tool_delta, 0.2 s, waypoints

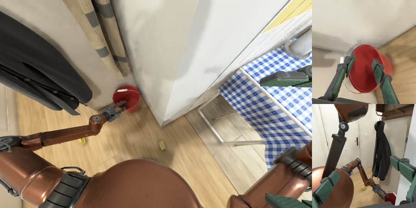R 142 135 8, -99 7 10, 8 -24 97, 138. L -273 817 302, 37 65 66, -11 74 -66, 52. Head 15 69. Camera 1238, 0 93 36, 100 0 0

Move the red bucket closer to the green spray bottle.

R500500500 L475473519511481493500
